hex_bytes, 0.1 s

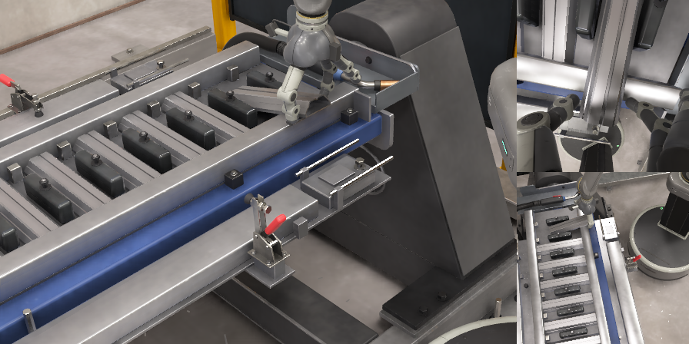R 48 864 1509, -6 100 5, 63 0 77, 82, tips 0 -54 176, 30 124 157, 0 51 178, -30 124 157. Camera 943, -3 56 83, 100 6 0

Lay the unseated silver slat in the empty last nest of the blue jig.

80C7FC80380080080088280086B8008008008008007A2800800800800
